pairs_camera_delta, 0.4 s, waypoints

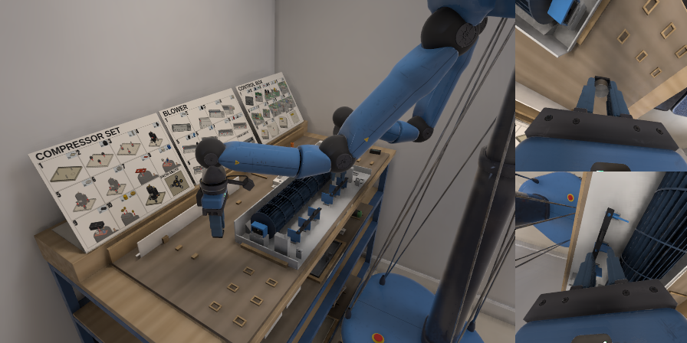R 294 18 1174, 2 89 46, -100 -1 7, 24. L -108 154 871, 2 89 46, -8 46 -88, 25. Base. Camera 666, -2 -89 -46

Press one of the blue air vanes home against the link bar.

R: position x=-17 y=+6 z=-12 rotation rx=-0.3 ry=-15.1 rz=-8.0 grip=+3 | L: position x=+0 y=+0 z=+0 grip=-25 | base forward=+0 left=+0 turn_left=+0.0
